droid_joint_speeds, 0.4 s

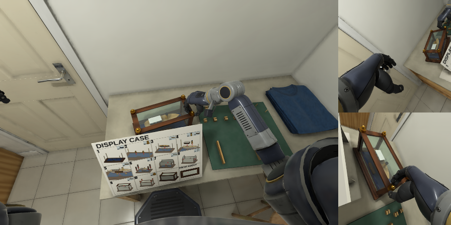R joints 63 34 -73 97 52 -73 -30, 477 -180 984, 0 0 -100, 68 73 0, 25, tips 15 26 125, 24 67 126, 6 67 126, -10 40 66, -21 39 60. L joints 94 67 -45 101 99 -94 -28, 377 412 1259, 18 -11 -98, -85 49 -21, 66, tips 15 -6 125, 21 -87 125, 4 -87 125, -12 -88 122, -27 -89 109. Torso joints 728. Base. Head -9 56. Camera 102 -10 1576, 54 -8 -83, -15 -99 0

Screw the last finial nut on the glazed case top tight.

[-0.15, 0.21, 0.07, -0.29, 0.50, -0.13, -0.68, 0.88, 0.000, 0.018, 0.000, 0.000, -0.019, 0.000, 0.000, -0.019, 0.000, 0.000, 0.000, 0.000, 0.000, 0.000, 0.000, 0.00, 0.00, 0.00, 0.01, 0.00, 0.00, 0.00, 0.31, 0.000, 0.000, 0.000, 0.000, 0.000, 0.000, 0.000, 0.000, 0.000, 0.000, 0.000, 0.000, 0.000, 0.000, 0.000, 0.000, 0.000, 0.000, 0.000, 0.00, 0.00]
